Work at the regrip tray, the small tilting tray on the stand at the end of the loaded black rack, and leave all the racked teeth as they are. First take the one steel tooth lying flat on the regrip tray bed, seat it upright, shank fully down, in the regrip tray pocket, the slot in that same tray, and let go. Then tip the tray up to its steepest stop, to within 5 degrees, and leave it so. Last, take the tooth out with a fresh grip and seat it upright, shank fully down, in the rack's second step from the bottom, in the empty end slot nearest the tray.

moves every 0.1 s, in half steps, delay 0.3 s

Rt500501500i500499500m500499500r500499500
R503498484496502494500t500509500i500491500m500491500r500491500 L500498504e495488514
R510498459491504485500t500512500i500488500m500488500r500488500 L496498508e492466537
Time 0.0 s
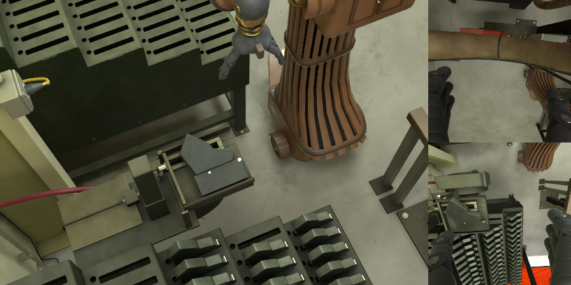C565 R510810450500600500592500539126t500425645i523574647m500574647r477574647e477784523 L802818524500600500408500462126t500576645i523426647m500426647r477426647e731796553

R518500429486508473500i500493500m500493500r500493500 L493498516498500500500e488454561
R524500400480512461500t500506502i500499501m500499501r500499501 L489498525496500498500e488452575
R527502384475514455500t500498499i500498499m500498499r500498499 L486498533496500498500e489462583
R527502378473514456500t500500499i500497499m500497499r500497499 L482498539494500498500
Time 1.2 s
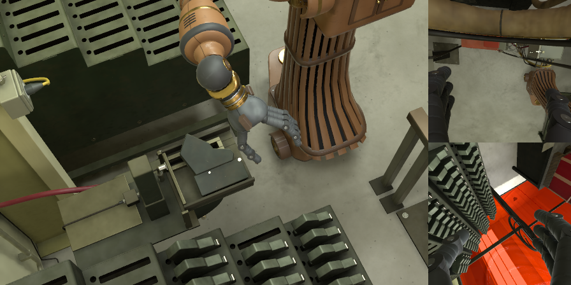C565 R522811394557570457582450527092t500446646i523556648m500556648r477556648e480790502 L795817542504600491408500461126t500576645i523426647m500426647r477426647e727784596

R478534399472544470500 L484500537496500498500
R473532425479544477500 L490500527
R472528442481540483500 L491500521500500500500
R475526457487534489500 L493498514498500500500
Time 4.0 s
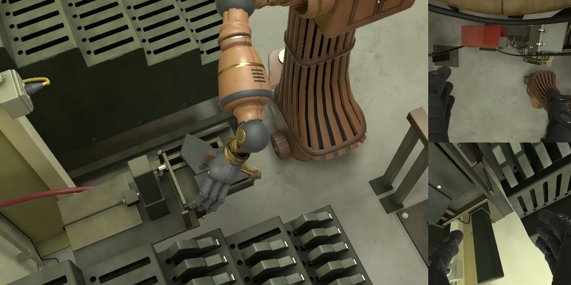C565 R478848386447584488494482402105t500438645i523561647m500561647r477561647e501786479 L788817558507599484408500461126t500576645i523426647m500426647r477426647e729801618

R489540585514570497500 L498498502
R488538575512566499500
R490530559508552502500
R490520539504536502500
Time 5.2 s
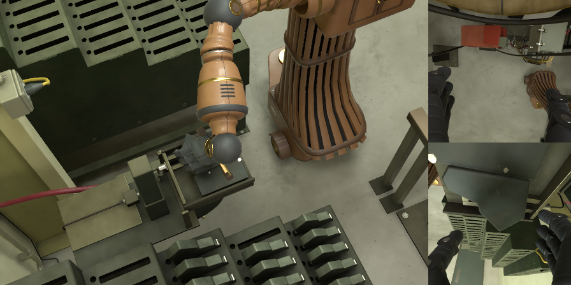C565 R475862418469585543421502438105t500438645i523561647m500561647r477561647e493796478 L788817558507599484408500461126t500576645i523426647m500426647r477426647e729801618

R500542500498500500500
R502534500
R500524500
R500516502
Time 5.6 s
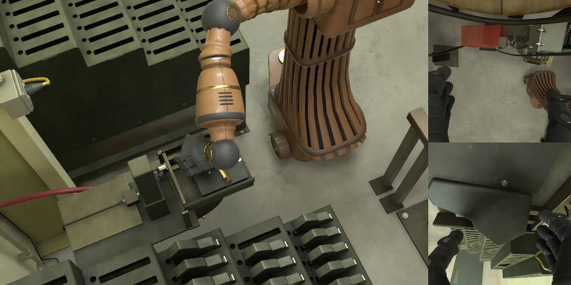C565 R474870419468585543422502438105t500438645i523561647m500561647r477561647e492799477 L788817558507599484408500461126t500576645i523426647m500426647r477426647e729801618

R500510500
hold
R500500500
hold
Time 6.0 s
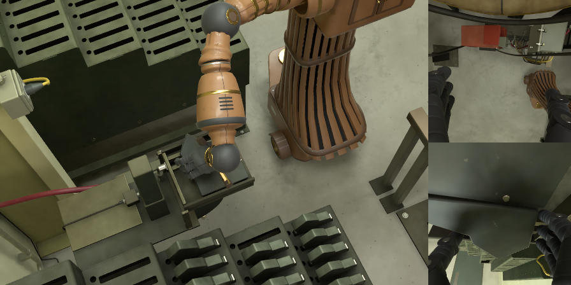C565 R474876419468585542422502438105t500438645i523561647m500561647r477561647e491801476 L788817558507599484408500461126t500576645i523426647m500426647r477426647e729801618

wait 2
Rt500504500i500497500m500497500r500497500
Rt500507500i500495500m500495500r500495500
Rt500505500i500495500m500495500r500495500
Ri500495500m500495500r500495500
Ri500495500m500495500r500495500
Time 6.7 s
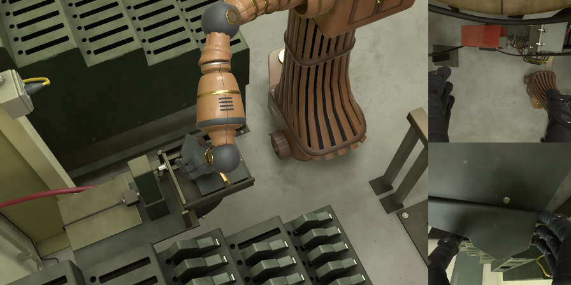C565 R474877418468585542422502438102t500440645i523559646m500559646r477559646e491801476 L788817558507599484408500461126t500576645i523426647m500426647r477426647e729801618

Rt500501500i500495500m500495500r500494500
Rt500502500i500494500m500494500r500494500
Rt500503499i500494500m500494500r500499500
Rt500504499i500499500m500499500
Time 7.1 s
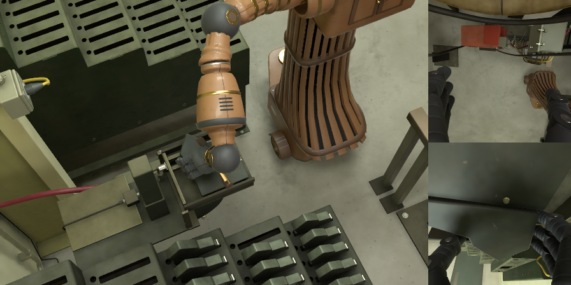C565 R474877418468585542422502438092t500443645i523553646m500553646r477553646e491801476 L788817558507599484408500461126t500576645i523426647m500426647r477426647e729801618

Rt500504500i500501500m500501500
Rt500504500
Rt500504500
Rt500504500
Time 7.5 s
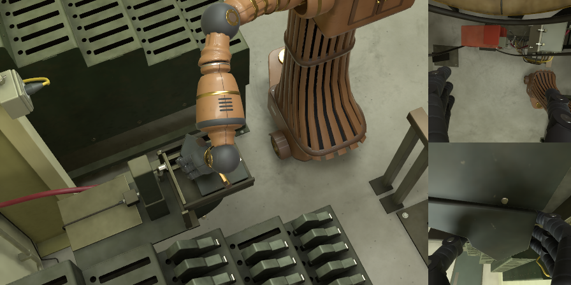C565 R474877418468585542422502438086t500447645i523550646m500551646r477551646e491801476 L788817558507599484408500461126t500576645i523426647m500426647r477426647e729801618

Rt500503500
Rt500503500
Rt500501500i500498500m500497500r500498500
Rt500512500i500491501m500491501r500491501
Rt500524498i500485500m500485500r500485500
Rt500529496i500483500m500483500r500483500
hold
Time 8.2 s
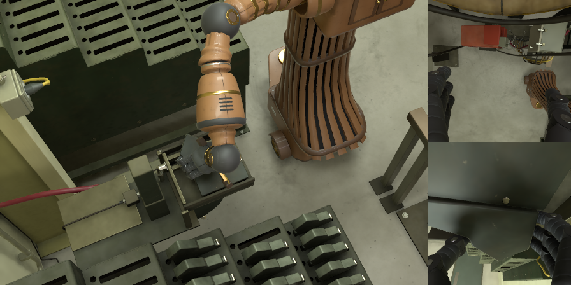C565 R474877418468585542422502438083t500451645i523552646m500552646r477552646e491801476 L788817558507599484408500461126t500576645i523426647m500426647r477426647e729801618

Rt500530495i500483499m500483499r500483499
Rt500529495
hold
hold
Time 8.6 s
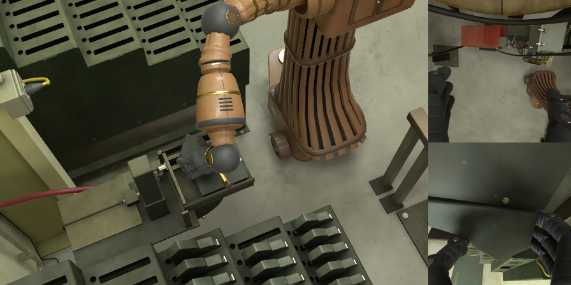C565 R474877418468585542422502438079t500453645i523550647m500550647r477550647e491801476 L788817558507599484408500461126t500576645i523426647m500426647r477426647e729801618

R503496510500506502500
R505492520500512500500
R506490528500516500500
R508490534500520500500
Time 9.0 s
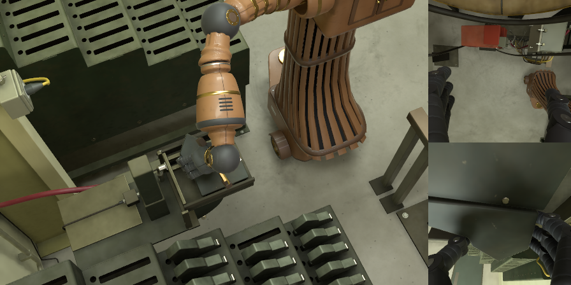C565 R474877418468585542422502438079t500453645i523549647m500550646r477550647e491801476 L788817558507599484408500461126t500576645i523426647m500426647r477426647e729801618

R508490538502522502500
R508490538500520502500
R508490534500520500500 L500500508
R510490529502520498500
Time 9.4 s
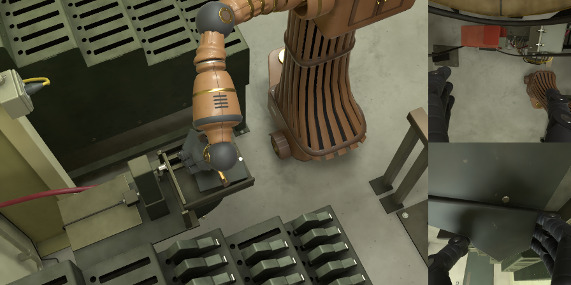C565 R476876422474585546415502447079t500454645i523550646m500550646r477551646e488802479 L788817557507599485408500461126t500576645i523426647m500426647r477426647e729801618

R508490534502520498500
R510490535502520498500
R512490535502520498500 L501498510
R512490533502520496500 L502500506
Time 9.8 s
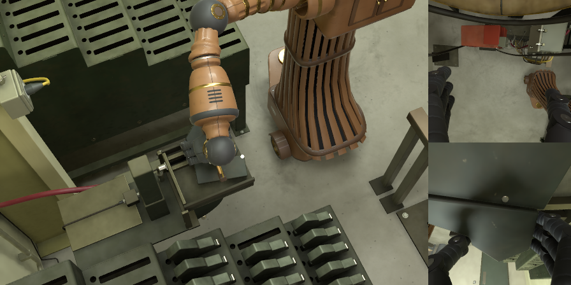C565 R478875427479585549409501459079t500453645i523550646m500550646r477550646e484804482 L788817557507599485408500461126t500576645i523426647m500426647r477426647e729801619

R512492531502520496500
R512492529504520496500
R509492523504514496500
R503494518
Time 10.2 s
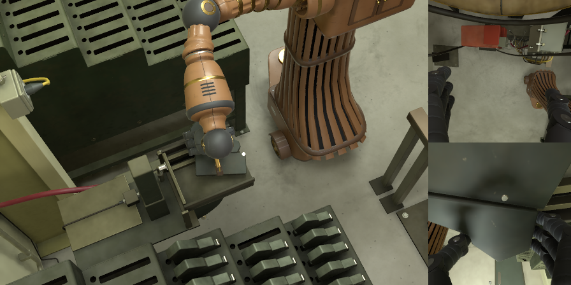C565 R480874432486585550404501472079t500453645i523550646m500550646r477550646e478808487 L788817557507599485408500461126t500576645i523426647m500426647r477426647e729801618

R503494514 L501500510
hold
Rt500525497i500485500m500485500r500485500
R500496508t500511499i500494500m500494500r500494500 L500498506
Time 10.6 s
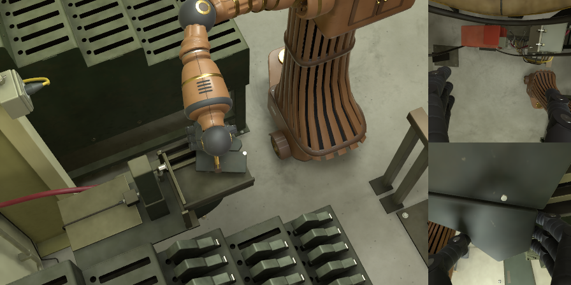C565 R481874434489585552402500478079t500453645i523550646m500550646r477550646e476810489 L788817557507599485408500461126t500576645i523426647m500426647r477426647e729801618

R500496508502500496500t500499500i500501500m500501500r500501500
R498496506500500498500t500499500i500502500m500502500r500502500 L500498508
R498498502t500498500i500503500m500503500r500503500 L498500504
R500500498t500497500i500504500m500504500r500504500 L498500502
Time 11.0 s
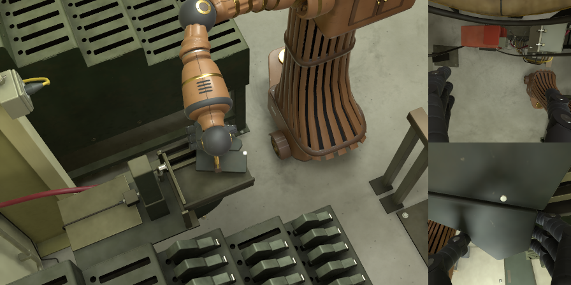C565 R481874435489585552402500479080t500452645i523550646m500550646r477550646e476810489 L788817557507599485408500462126t500576645i523426647m500426647r477426647e729801618

R500502494500500500500t500490500i500508500m500508500r500508500
Rt500490499i500505500m500505500r500505500
R500500498t500493500i500502500
Rt500498500
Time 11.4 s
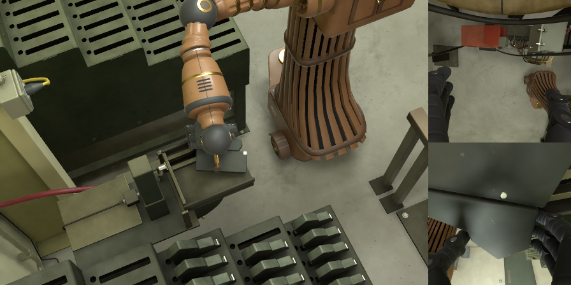C565 R481873435489585552402501479088t500448645i523554646m500554646r477554646e476810488 L788817558507599484408500461126t500576645i523426647m500426647r477426647e729801618

L500498504
L500498500
R498494502e498496502 L500492498e500494500
R500482500e498482502 L500480498e500484502
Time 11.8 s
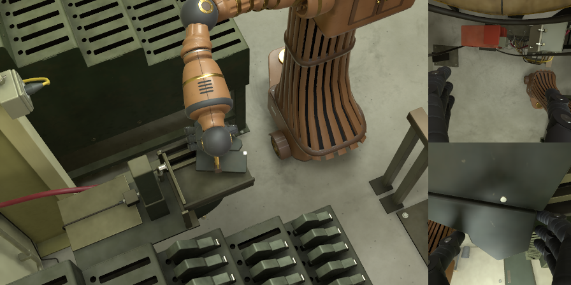C565 R482874434489585552402501479099t500441645i523558646m500558646r477558646e477809488 L788817558507599484408500461126t500576645i523426647m500426647r477426647e729801618

R500466500e500466500 L500466500e500470502
R500454502e500456500 L498454504e498458502
R498442506e500452502 L498444508e496446498
R498442504e502450502 L500444504e494442496
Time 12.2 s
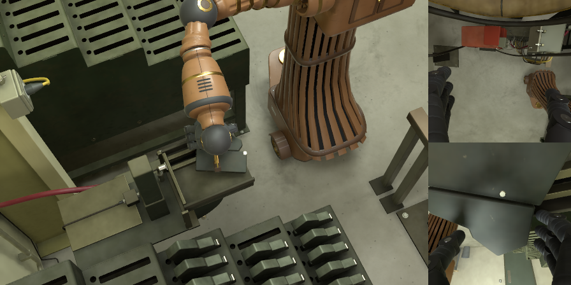C565 R482871434489585552402501479099t500441645i523558646m500558646r477558646e477807488 L788814557507599484408500461126t500576645i523426647m500426647r477426647e729799618

R498452500e500454500 L500450496e496446496
R500458496e500458500 L499456490e500454498
R500458496e500458500 L502458492e500456500
R500456500e500458500 L502458500e500458500
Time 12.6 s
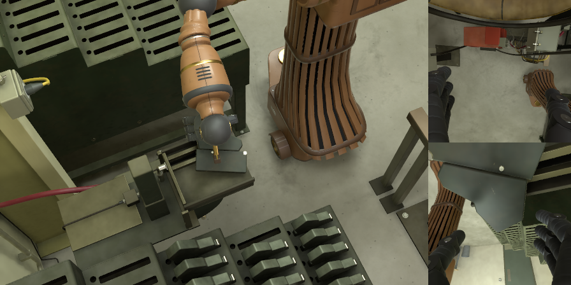C565 R482860435489585552402501479099t500441645i523558646m500558646r477558646e477797488 L788804559507598484408500461126t500576645i523426647m500426647r477426647e728787618

R500460504e500460500 L500460504e502464502
R500470504e498464498 L498468506e506478508
R500484502 L498484506
hold
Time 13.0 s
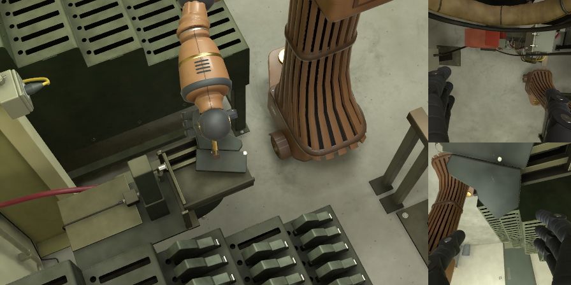C565 R481850434489585552402501479099t500441645i523558646m500558646r477558646e477788488 L788793557507599484408500461126t500576645i523426647m500426647r477426647e728777618

hold
R500498498
L498496502
Rt500503500i500496500m500496500r500496500 L500498504
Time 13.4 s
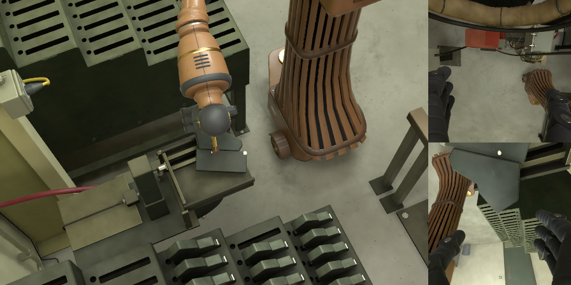C565 R481847435489585552402501479099t500441645i523558646m500558646r477558646e477783488 L788790558507599484408500462126t500576645i523426647m500426647r477426647e729775618

R504502504501502510500t500511500i500488500m500488500r500488500
R507508510501504522500t500512500i500487500m500487500r500487500
R511518515500504536500i500488500m500488500r500488500
R515524521499506548500t500506500i500494500m500494500r500494500
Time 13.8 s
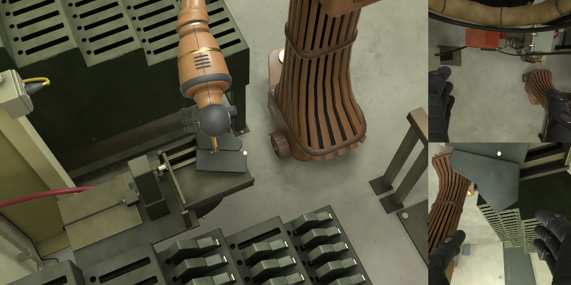C565 R481847434489585552402500479095t500442645i523556646m500556646r477556646e477782488 L788790558507599484408500461126t500576645i523426647m500426647r477426647e729774618

R516528527497506556500t500505500i500496500m500496500r500496500
R514530533493504556500t500499500i500499500m500499500r500499500
R514532535491498555500t500505500i500493500m500493500r500494500
R512532535489492553500t500503500i500499501m500499501r500499501
